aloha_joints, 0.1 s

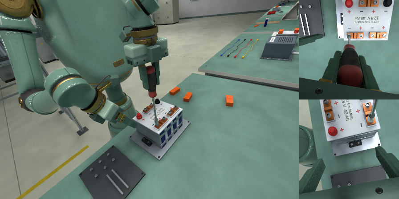R joints 5 19 -8 114 96 -128 -19, 346 -170 200, 1 50 -86, 100 -1 0, 94. L joints 103 -7 -118 78 -91 75 41, 415 -78 312, -1 -2 -100, 24 97 -3, 30. Torso joints 522. Base. Camera 680 -335 504, -61 55 -57, 73 66 -15
[1.797, -0.116, -2.052, 1.355, -1.587, 1.317, 0.722, 0.27, 0.089, 0.335, -0.142, 1.984, 1.681, -2.226, -0.325, 0.86, 0.522, 0.000, 0.000, 0.000]

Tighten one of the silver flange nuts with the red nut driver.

[1.793, -0.117, -2.054, 1.359, -1.588, 1.314, 0.649, 0.18, 0.090, 0.336, -0.142, 1.984, 1.681, -2.226, -0.324, 0.86, 0.522, 0.000, 0.000, 0.000]
